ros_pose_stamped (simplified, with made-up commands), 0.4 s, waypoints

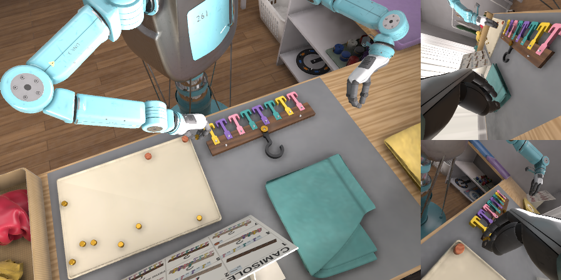R 284 -272 68, 0 0 -100, 47 88 0, 7, tips 15 36 124, 24 58 125, 6 58 125. L 634 97 147, 44 -25 -86, 34 94 -10, 10, tips 15 -34 124, 21 -59 125, 4 -59 125. Base. Camera 651 -587 880, -34 35 -87, 77 63 -5
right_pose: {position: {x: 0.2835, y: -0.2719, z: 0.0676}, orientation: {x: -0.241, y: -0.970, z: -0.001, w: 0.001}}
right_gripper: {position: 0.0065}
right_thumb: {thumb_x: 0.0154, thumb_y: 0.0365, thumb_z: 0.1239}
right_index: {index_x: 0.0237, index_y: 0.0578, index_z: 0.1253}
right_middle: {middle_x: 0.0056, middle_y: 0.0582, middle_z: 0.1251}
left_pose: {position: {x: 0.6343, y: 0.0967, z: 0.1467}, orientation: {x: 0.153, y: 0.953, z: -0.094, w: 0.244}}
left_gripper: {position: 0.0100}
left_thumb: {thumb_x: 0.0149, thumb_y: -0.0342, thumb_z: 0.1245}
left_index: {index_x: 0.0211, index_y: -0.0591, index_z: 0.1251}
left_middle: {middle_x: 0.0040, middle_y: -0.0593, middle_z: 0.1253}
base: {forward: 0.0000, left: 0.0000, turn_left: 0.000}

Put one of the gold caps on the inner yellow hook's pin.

right_pose: {position: {x: 0.3610, y: -0.1380, z: 0.0799}, orientation: {x: -0.390, y: -0.921, z: 0.000, w: -0.001}}
right_gripper: {position: 0.0000}
right_thumb: {thumb_x: 0.0173, thumb_y: 0.0534, thumb_z: 0.1177}
right_index: {index_x: 0.0219, index_y: 0.0486, index_z: 0.1220}
right_middle: {middle_x: 0.0054, middle_y: 0.0491, middle_z: 0.1211}
left_pose: {position: {x: 0.6344, y: 0.0967, z: 0.1466}, orientation: {x: 0.154, y: 0.953, z: -0.094, w: 0.244}}
left_gripper: {position: 0.0105}
left_thumb: {thumb_x: 0.0147, thumb_y: -0.0341, thumb_z: 0.1242}
left_index: {index_x: 0.0212, index_y: -0.0593, index_z: 0.1252}
left_middle: {middle_x: 0.0040, middle_y: -0.0591, middle_z: 0.1250}
